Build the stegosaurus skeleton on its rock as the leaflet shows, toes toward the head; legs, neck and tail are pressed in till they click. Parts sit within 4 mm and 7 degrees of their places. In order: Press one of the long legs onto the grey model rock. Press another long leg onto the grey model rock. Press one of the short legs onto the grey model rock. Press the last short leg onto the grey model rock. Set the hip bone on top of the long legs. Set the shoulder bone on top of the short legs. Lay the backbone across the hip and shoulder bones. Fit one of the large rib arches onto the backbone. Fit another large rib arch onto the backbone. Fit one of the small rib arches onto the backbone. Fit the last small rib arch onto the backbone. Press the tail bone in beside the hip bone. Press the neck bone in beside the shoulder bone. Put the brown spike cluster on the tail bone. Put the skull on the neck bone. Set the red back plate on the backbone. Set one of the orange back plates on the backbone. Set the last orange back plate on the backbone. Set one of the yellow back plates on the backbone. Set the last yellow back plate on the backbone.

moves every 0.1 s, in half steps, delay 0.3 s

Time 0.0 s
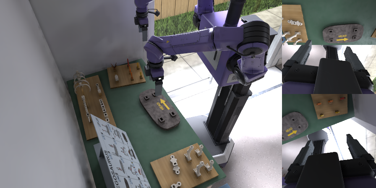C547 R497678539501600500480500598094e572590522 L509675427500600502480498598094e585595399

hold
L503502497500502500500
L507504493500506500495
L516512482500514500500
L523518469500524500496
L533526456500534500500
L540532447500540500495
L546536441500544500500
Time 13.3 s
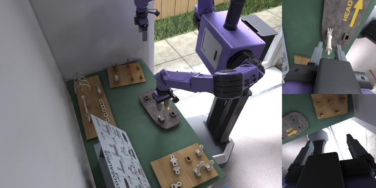C547 R497678538501600500480500598094e572590522 L521723433502600500589499546036e567626379

L519456462
L527472439
L534486424500502500500
L540494413499504499500
L543498407e588536441
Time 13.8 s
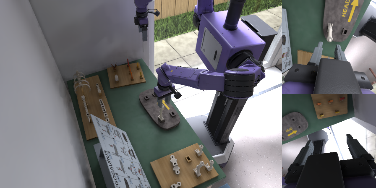C547 R497678539501600500480500598094e572590522 L522712430502600501589498546036e574622375

L546500404499504499500
L546502404
L547504403499504499500
L547504403
L546502401499504499500
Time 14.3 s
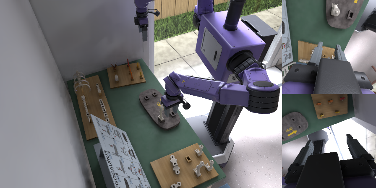C547 R497678539501600500480500598094e572590522 L531711410502600501590498544036e595629362

L546502404499504499500
L546502404499504499500
L546502404499504499500e589646494
L546502404499504499500e581644508
L547502403497504500500
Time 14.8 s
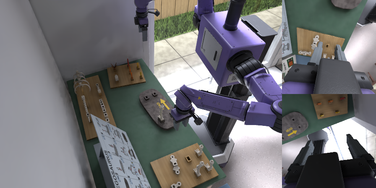C547 R497678539501600500480500598094e572590522 L541711390502600501591498541036e615648355

L550504400
L549502399496502499500
L549502399497502497500
L546504401497504497500
L542510414
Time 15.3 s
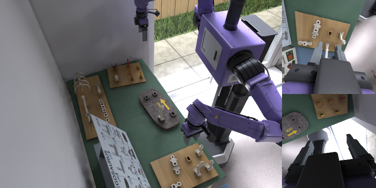C547 R497678539501600500480500598094e572590522 L550711371501600501592499539036e630673358

L534518430
L524528451499502499500
L516538468e514518511
L509546483
L504548493
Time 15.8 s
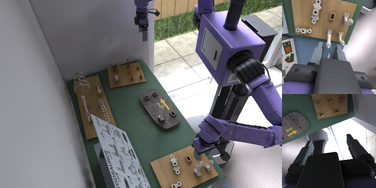C547 R497678538501600500480500598094e572590522 L557713356501600500593499537036e636680362

L501546499
L500542500
L500538500
L500534500
L500526500
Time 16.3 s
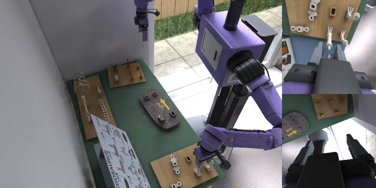C547 R497678538501600500480500598094e572590522 L558723353502600500593498536036e638685365

L500518500
hold
L500504500
hold
hold
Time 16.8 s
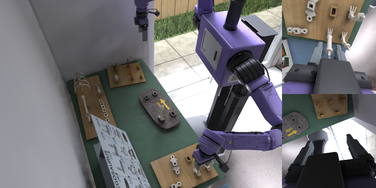C547 R497678538501600500480500598094e572590522 L558728353502600500593498536036e638687366

hold
L500500500500500500464
hold
hold
hold
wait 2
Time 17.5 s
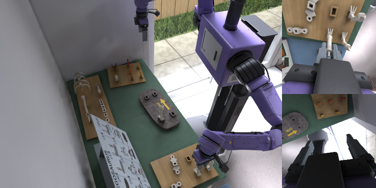C547 R497678538501600500480500598094e572590522 L558728353502600500593498536018e638688366

L500496500
L500492500
L500484500
L500476500e497494497
L500466500
L501456501
L500450508
L497448517
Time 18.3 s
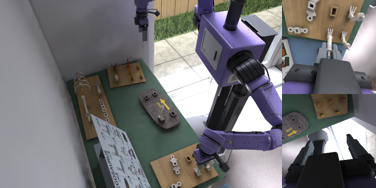C547 R497678538501600500480500598094e572590522 L558726353502600500593498536017e638687366

L493456538500498500500
L487466558
L482480579501496499500
L480488593e480472483
L478496600501496499500
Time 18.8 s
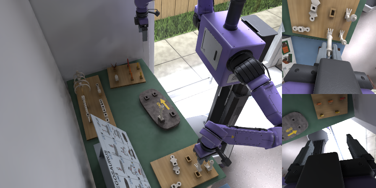C547 R497678538501600500480500598094e572590522 L558716356502600500593499537017e638680363

L477498604
L475500606501496501500
L477500607501496501500
L477500607501496501500
L477500607501496501500
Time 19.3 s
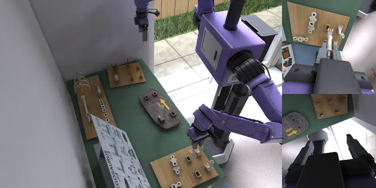C547 R497678538501600500480500598094e572590522 L553714375502600500592498539017e632673359

L477500607
L477500607501496501500
L477500604
L477498607501496501500
L475498606503496500500
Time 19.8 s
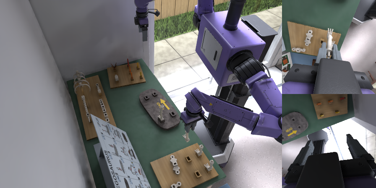C547 R497678538501600500480500598094e572590522 L549714396502600499591498541017e618654354

L474498607503496500500
L474500607503496500500
L477500607
L478502603501496501500
L480504596
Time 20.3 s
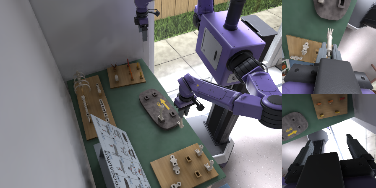C547 R497678538501600500480500598094e572590522 L544714417503600499590498544017e595632361

L481512583e419476555
L483518568
L486522551
L490524535
L494520523
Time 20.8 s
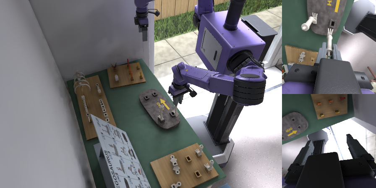C547 R497678539501600500480500598094e572590522 L540715437503600499589498546017e576623373

L496514513
L496508507501500501500
hold
hold
L500500500
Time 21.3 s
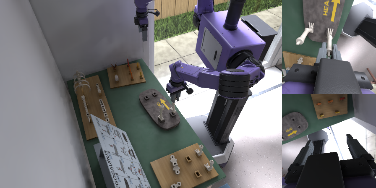C547 R497678539501600500480500598094e572590522 L538719443502600500589498546017e571624377

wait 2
L500502500
L500506500
L499510499
L499514499
L500514497
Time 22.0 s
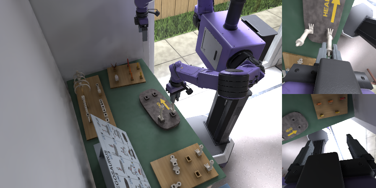C547 R497678539501600500480500598094e572590522 L538720443502600500589498546017e570624377

L501516499
L501514499
L500514500
L500512500
L501512501
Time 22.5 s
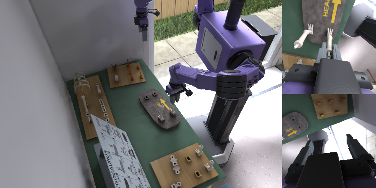C547 R497678538501600500480500598094e572590522 L538723443502600500589498546017e569625377

L501512501
L501510501
L500508500
L500508500
L500508500
